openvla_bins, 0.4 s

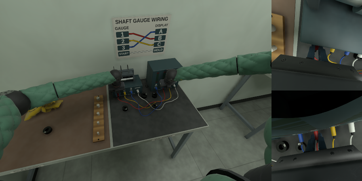R 230 -24 1003, -9 37 92, 98 -15 16, 12. L -141 34 946, -3 62 79, 98 -15 16, 13. Base. Camera 739, 0 -71 -70

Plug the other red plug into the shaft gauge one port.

128 128 129 128 128 128 0 127 127 129 128 128 128 0 128 128 128
